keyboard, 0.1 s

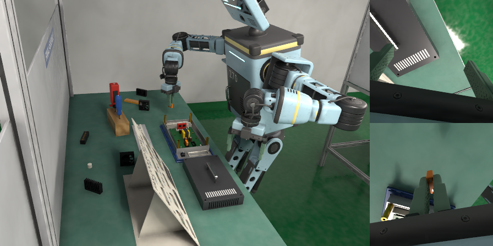R -40 715 1592, 1 100 -1, 63 0 77, 8. L 258 622 981, 0 100 -1, 90 0 -44, 110. Base. Camera 806, 3 46 89, 100 -6 0

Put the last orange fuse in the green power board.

R> d8 r3 s21 e2 x8
